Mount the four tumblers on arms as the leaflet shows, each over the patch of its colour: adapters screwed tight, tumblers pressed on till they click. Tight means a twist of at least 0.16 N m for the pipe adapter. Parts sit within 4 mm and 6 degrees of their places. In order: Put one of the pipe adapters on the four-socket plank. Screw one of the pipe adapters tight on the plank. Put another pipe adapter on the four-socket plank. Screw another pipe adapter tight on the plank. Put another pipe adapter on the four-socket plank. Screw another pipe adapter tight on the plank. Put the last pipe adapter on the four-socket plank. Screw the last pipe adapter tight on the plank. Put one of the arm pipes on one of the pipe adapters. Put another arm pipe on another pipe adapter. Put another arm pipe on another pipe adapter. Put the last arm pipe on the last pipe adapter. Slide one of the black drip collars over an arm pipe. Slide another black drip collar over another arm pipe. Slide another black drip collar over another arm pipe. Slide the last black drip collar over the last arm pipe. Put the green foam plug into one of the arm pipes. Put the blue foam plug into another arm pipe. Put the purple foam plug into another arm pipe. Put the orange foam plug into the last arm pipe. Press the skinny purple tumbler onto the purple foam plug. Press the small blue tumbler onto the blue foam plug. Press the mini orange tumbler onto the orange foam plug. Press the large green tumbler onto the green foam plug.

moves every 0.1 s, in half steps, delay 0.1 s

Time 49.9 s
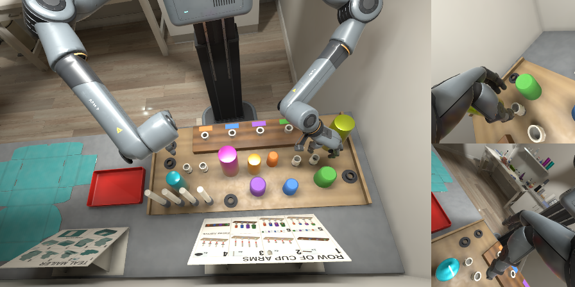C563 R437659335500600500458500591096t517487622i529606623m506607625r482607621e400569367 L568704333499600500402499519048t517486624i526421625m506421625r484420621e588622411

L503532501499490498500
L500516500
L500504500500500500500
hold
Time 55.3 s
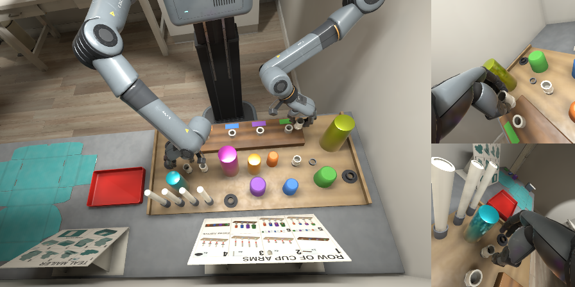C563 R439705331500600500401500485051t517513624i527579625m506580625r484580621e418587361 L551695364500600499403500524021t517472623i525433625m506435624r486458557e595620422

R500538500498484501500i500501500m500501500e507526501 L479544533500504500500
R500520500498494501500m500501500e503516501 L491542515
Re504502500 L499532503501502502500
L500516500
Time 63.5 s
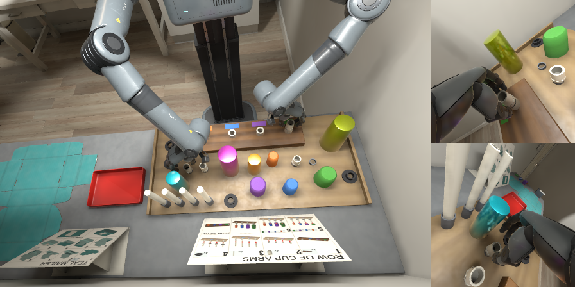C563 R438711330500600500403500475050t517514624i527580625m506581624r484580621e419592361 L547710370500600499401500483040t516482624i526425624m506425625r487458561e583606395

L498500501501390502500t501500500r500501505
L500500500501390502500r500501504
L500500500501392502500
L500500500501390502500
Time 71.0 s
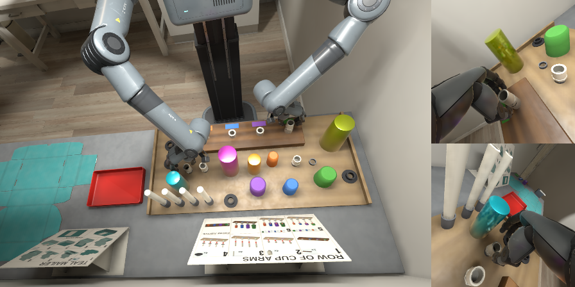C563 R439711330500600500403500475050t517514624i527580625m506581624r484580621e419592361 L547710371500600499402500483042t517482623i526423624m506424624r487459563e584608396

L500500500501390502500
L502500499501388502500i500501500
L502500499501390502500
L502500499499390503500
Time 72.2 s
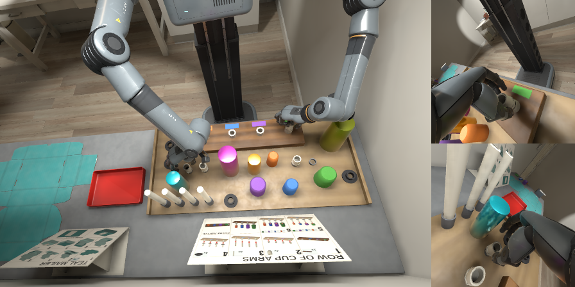C563 R439711330500600500403500475050t517514624i527580625m506581624r484580621e419592361 L547710371501600501589500455042t517482624i526424625m506424624r487460566e595619422

L503500501496392502500
L501500502498406501500
L500498500498428501500
L498498501496458500500
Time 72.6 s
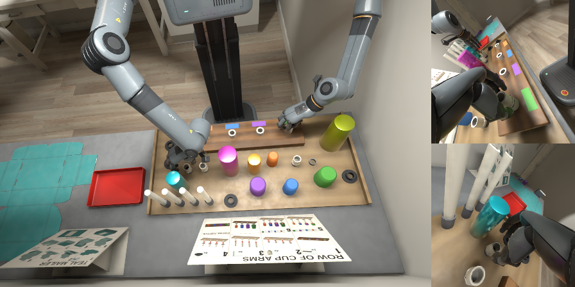C563 R439711330500600500403500475050t517514624i527580625m506581624r484580621e419592361 L547710371500600501596500527042t517482624i526424625m506424624r487460566e601614437

L498500501496486500500
hold
hold
hold
hold
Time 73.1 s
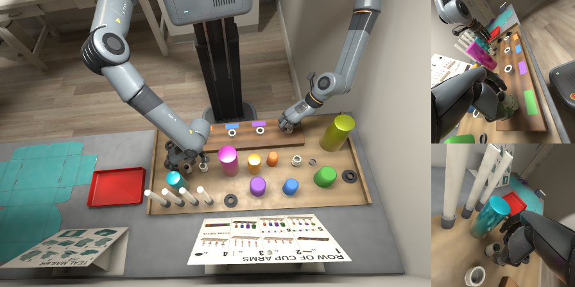C563 R439711330500600500403500475050t517514624i527580625m506581624r484580621e419592361 L547710371500600500592500539042t517482624i526424625m506424624r487460566e602612441

hold
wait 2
L502498495t500494500i499505500m500505501
L502496490502500499500t500488500i499511500m500510501
L501498493t500488500i499512500m500512500
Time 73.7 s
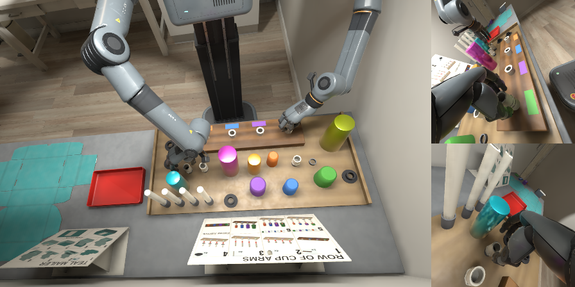C563 R439711330500600500403500475050t517514624i527580625m506581624r484580621e419592361 L547710370500600500592500538036t517479624i526427625m506427625r487460566e602613441

L501502497t500489500i499512500m500512500
Lt500497498i500501499m500500499
L501502502500504500500t501491497i500503498m500499498r500500498
L501504502500520500500t502484495i500506497m500502497r500500497
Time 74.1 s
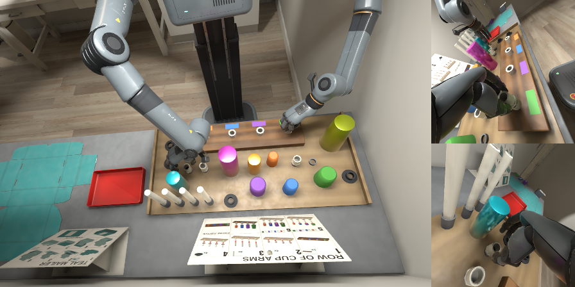C563 R438711330500600500403500475050t517514624i527580625m506581624r484580621e419592361 L547710370500600500593500538023t516474624i525432625m506436624r487460566e602613440

L500502500500538500500t502486496r500500497
L498500501500562500500t502486496i499510498m500505499r500500497
L496500502500582500500r500500497
L496502502502596499500r500500497
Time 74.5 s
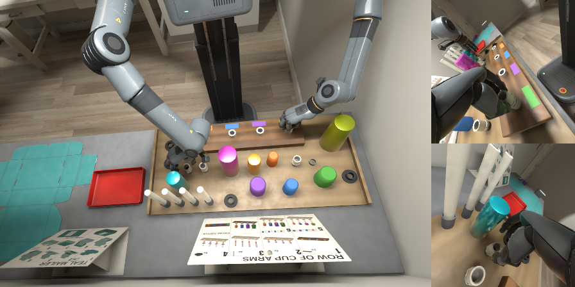C563 R439711330500600500403500475050t517514624i527580625m506581624r484580621e419592361 L548710370500600500600500503021t516471623i525432625m506436623r487460562e601615436

L497502503501602497500r500500497
L498500505501606497500
L500500504501608497500r500499498
L500502504501608497500
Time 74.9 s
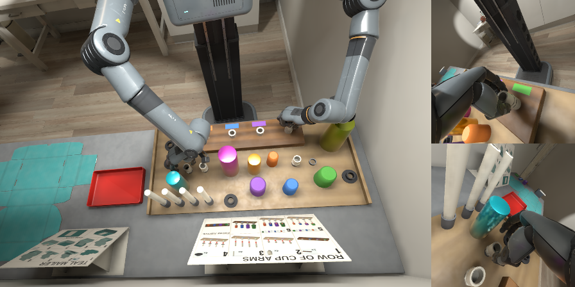C563 R438711330500600500403500475050t517514624i527580625m506581624r484580621e419592361 L547710370499600500574500433021t516472623i525433625m506437623r487460559e594619420

L500502504501606497500
L502502506501606497500t503485496r500499499
L502502504501606497500
L502502504501606497500
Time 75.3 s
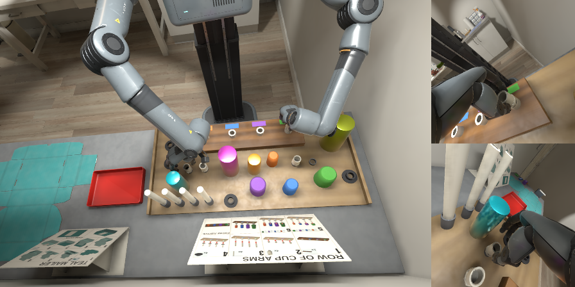C563 R438711330500600500403500475050t517514624i527580625m506581624r484580621e419592361 L547710370500600500504500400021t516472623i525433625m506437623r487459558e587619406

L503502503499606498500r500499499
L503500503500606500500
L503502501500606500500
L504502500499606498500
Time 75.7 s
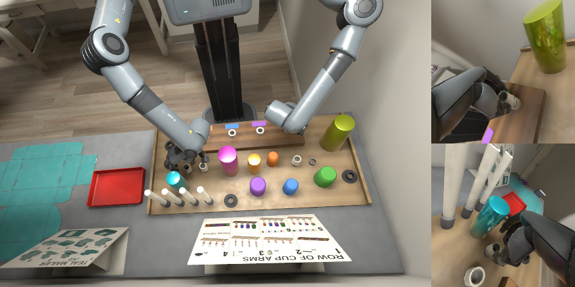C563 R438711330500600500403500475050t517514624i527580625m506581624r484580621e419592361 L547710370500600500431500428021t516473623i525433625m506437623r486457557e583615399

L504500498499606498500
L502502499499606498500
L501502497500606500500
L501502497500606500500
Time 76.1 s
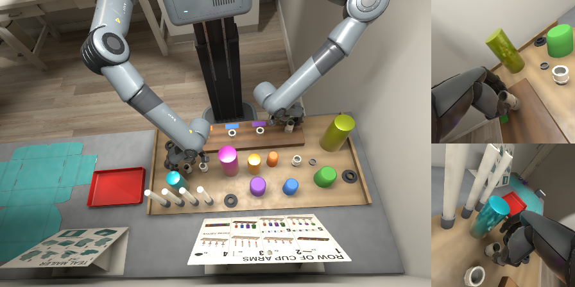C563 R438711330500600500403500475050t517514624i527580625m506581624r484580621e419592361 L548710371500600500400501499021t516472623i525433625m506437623r486457556e584608396

L501502497500604500500
L498500496500592500500
L498500496500572500500
L497500499500542500500
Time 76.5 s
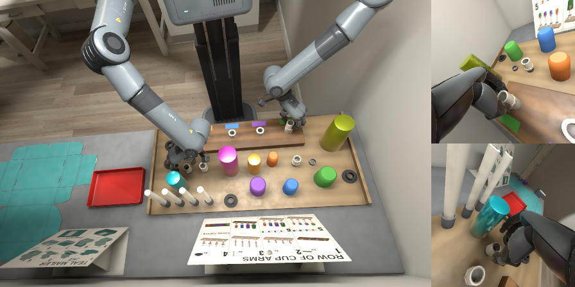C563 R439711330500600500403500475050t517514624i527580625m506581624r484580621e419592361 L548710371501600501424500565021t516472623i525433625m506437623r486457556e588599398

L497500497
R497500499 Lt503488497i499508498m500502499
Lt504486497
R500500500 L500500500500500500500t504485496i499509497m500503498
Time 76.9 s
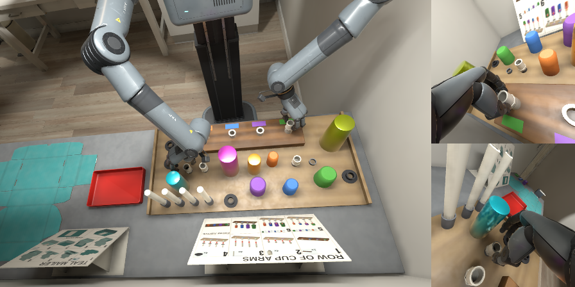C563 R439711330500600500403500475050t517514624i527580625m506581624r484580621e419592361 L548710371501600501433500574021t516472623i525433625m506437624r486457556e589596399

hold
Lm500503499
hold
L500500500500500500500
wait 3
L500500500500500500500
hold
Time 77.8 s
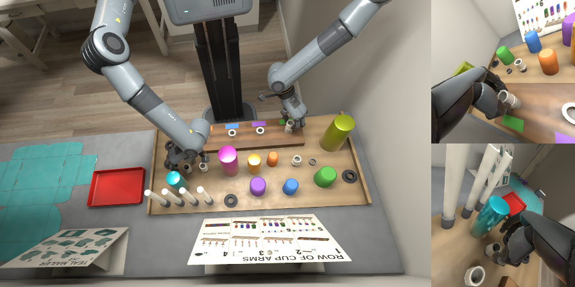C563 R439711330500600500403500475050t517514624i527580625m506581624r484580621e419592361 L548710371501600501434500575021t517472623i525432624m506437623r486457556e590596399

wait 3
L497500499500492500500t501492498i500506499m500502499
L497500497498484501500t500499500i500501500m500501500
L497500497499478503500t500501500i500499500m500499500
L497500497499472503500t501501500i500498500m500498500
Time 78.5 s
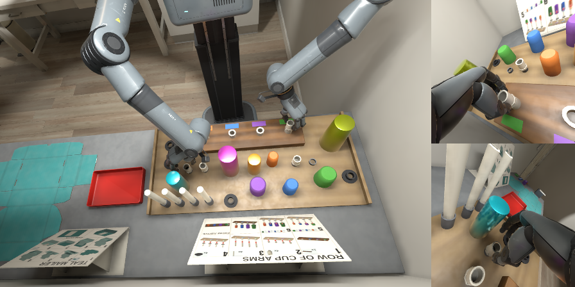C563 R439711330500600500403500475050t517514624i527580625m506581624r484580621e419592361 L548710371501600500429500571022t516472623i525432625m506436623r486457556e589597399

L497502499500460500500t501502500i500498500m500498500
L499502498500444500500t501502500i500497500m500498500
L499500498500426500500t501508500i501493500m500491500r500501503
L500500500500412500500i501495500m500491501r500501505
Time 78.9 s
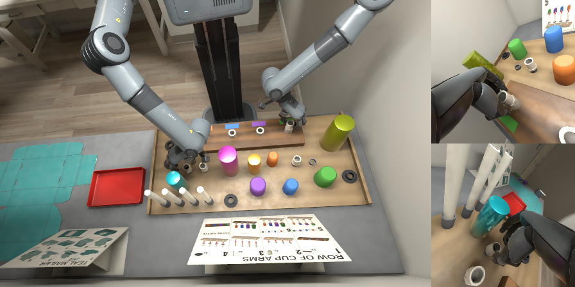C563 R439711330500600500403500475050t517514624i527580625m506581624r484580621e419592361 L548710370500600500411500546027t517475623i526429625m506433624r486457556e587601397

R500500500 L501500502500402500500t500505500r500501505
L501500502501394502500r500501506
L500500500501390502500m500499500r500501505
L500500500501390502500r500501504
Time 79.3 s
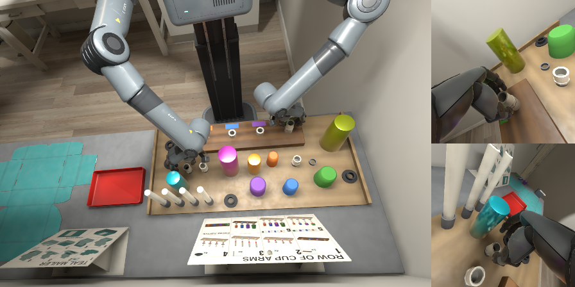C563 R438711330500600500403500475050t517514624i527580625m506581624r484580621e419592361 L548710370500600500403500477041t517482624i526424625m506425625r487459563e584610397

L500500500501392502500
L500500500500392500500
L500502500500392500500
L502502499501392502500
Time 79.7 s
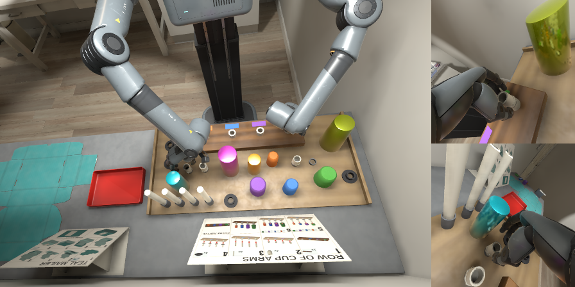C563 R438711330500600500403500475050t517514624i527580625m506581624r484580621e419592361 L547710370501600500450500413041t517482624i526424625m506424624r487460566e583616400

L502500499499392503500
L502500499498392501500
L502500499498392501500
L504500498498392501500
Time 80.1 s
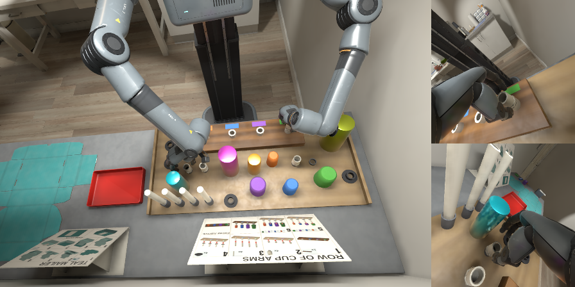C563 R439711330500600500403500475050t517514624i527580625m506581624r484580621e419592361 L547710370500600501529501404041t517482624i526424625m506424624r487460567e588620409

L504500498498392501500
L502500499498392501500
L502500499498392501500
L503500501496394502500
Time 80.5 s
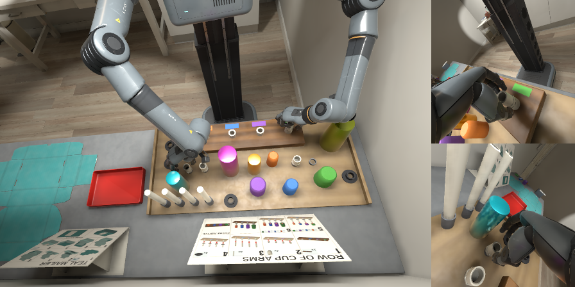C563 R439711330500600500403500475050t517514624i527580625m506581624r484580621e419592361 L547710370501600501590500456041t517482624i526424625m506424624r487460567e595620424

L503500501496408500500
L501500502497428499500
L498500501498460501500
L497500499498486501500
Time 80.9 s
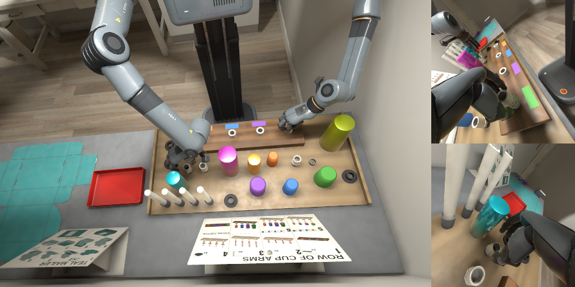C563 R439711330500600500403500475050t517514624i527580625m506581624r484580621e419592361 L548710370501600501597499522041t517482624i526424625m506424624r487460567e601616438

hold
hold
L499498503498502501500t500497500i500503500m500503500
Lt500492500i499508500m500508500
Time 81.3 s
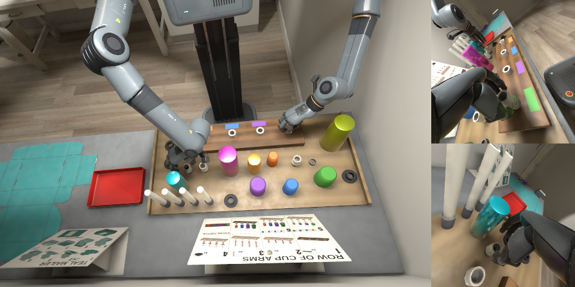C563 R439711330500600500403500475050t517514624i527580625m506581624r484580621e419592361 L548710369500600501596500529041t517482624i526424625m506424624r487460567e601615439

L499500503497500499500t500488500i499512500m500512500
Lt500489500i499512500m500512500
Lt500491500i500501500m500505500
L501502502500504500500t500500499i500503499m500500499
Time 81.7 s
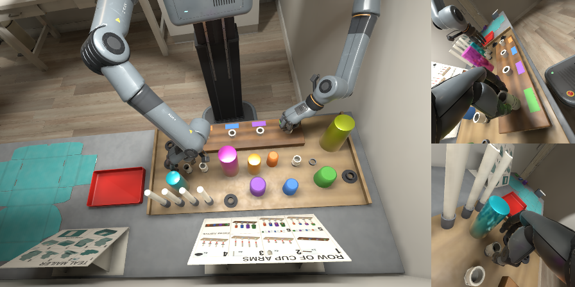C563 R439711330500600500403500475050t517514624i527580625m506581624r484580621e419592361 L547710370500600499596500529023t517474624i525433625m506435625r487460567e601615440

L501502502500520500500t501492497i499507498m500503498r500500499
L500502500500540500500t501485495i499512497m500508497r500500497
L500502500502562499500t502479494i499514496m500510496
L499502503501582497500r500500497
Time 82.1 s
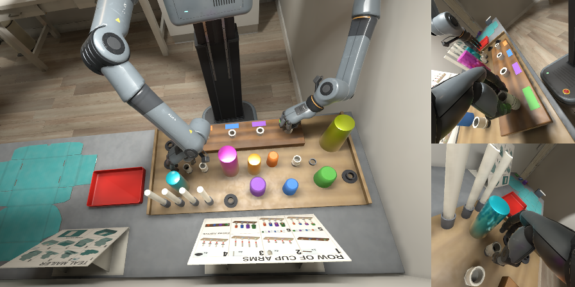C563 R439711330500600500403500475050t517514624i527580625m506581624r484580621e419592361 L547710370500600499599500514021t517473623i525433625m506436624r487460565e600616437

L499502503501596497500r500500497
L499502503501604497500r500500497
L500500504501608497500r500500497
L500500504501608497500
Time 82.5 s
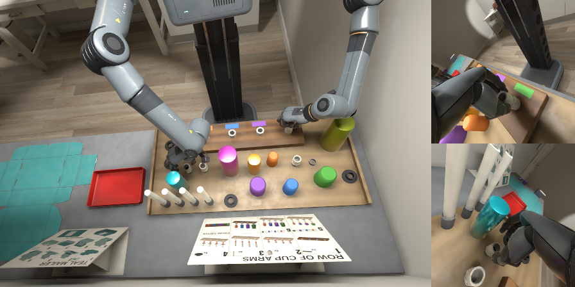C563 R438711330500600500403500475050t517514624i527580625m506581624r484580621e419592361 L547710370500600499586499448021t516473623i525434625m506437624r487460561e595620423

L500502504501610497500r500499497
L500502504501608497500
L500502504501608497500
L500500504501606497500t504479494r500499499
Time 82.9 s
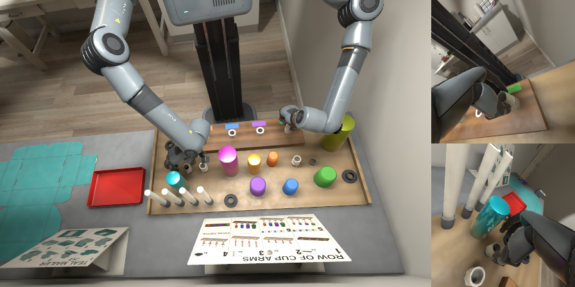C563 R438711330500600500403500475050t517514624i527580625m506581624r484580621e419592361 L547710370500600499521499402021t516473623i525435625m506437624r487459558e588620408

L502502504501608497500
L502502504499606498500
L502502504499596498500
L501502502501582497500
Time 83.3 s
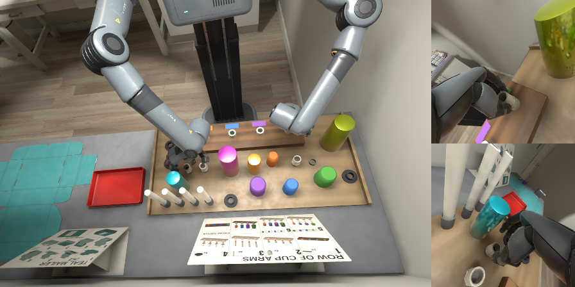C563 R438711330500600500403500475050t517514624i527580625m506581624r484580621e419592361 L547710370500600499444499417021t517474624i525435625m506438624r487458557e584616400

L501502502501566497500m500506498r500499499
L501502502500550500500
L501502502500528500500
hold
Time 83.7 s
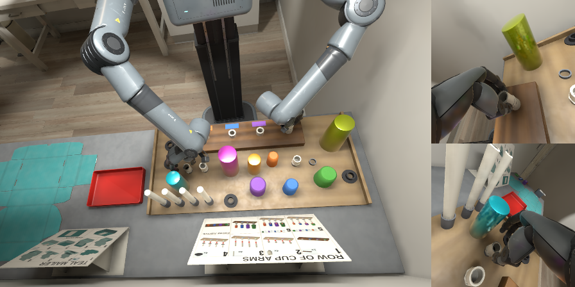C563 R438711330500600500403500475050t517514624i527580625m506581624r484580621e419592361 L548710371500600499411500455020t519474624i525434625m506439623r486457556e583612397

Lt499478493
hold
L502502499500500500500t499476492i499514496m500505498
L498502496500510500500t499474491i499515496m500506498
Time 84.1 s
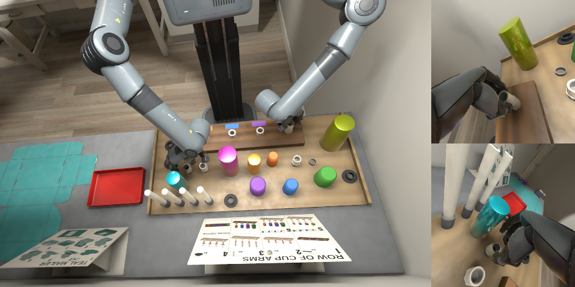C563 R438711330500600500403500475050t517514624i527580625m506581624r484580621e419592361 L547710371500600500409500459020t520473624i525434625m506439623r486457556e583612397

L496502495500520500500m500507497
L498502494498524501500t499474491i499516495
L498502494498524501500t498475491
L498502494499524503500
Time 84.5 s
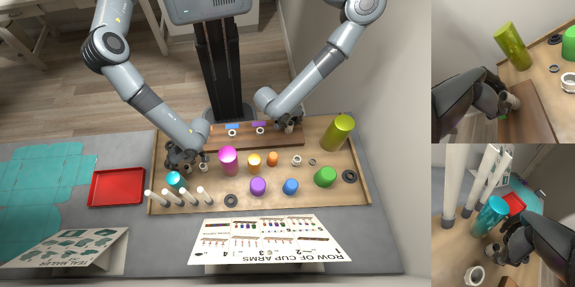C563 R439711330500600499403500475050t517514624i527580625m506581624r484580621e419592361 L547710371501600500404501472020t519472623i525433625m506438624r486457556e583611397

L498502494499526503500
L497502493498526501500
L497502493498524501500
L497500493498516501500
